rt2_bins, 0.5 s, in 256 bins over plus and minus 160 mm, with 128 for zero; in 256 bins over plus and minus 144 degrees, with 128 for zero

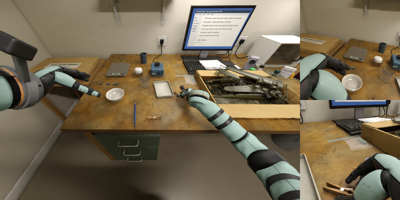R 729 -185 16, 50 50 -71, 71 -71 0, 15, tips 13 20 105, 13 59 105, 5 37 63. L 476 166 283, 46 -58 -67, -78 -62 1, 81, tips 13 10 103, 18 -89 104, 3 -89 105. Camera 256 1 451, 69 1 -72, 1 -100 0

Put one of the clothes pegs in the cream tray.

0 129 130 125 128 128 128 233 128 133 128 128 124 128 128 128 128 128 128 128 128 128 128 0 128 128 128 128 128 128 128 128 128
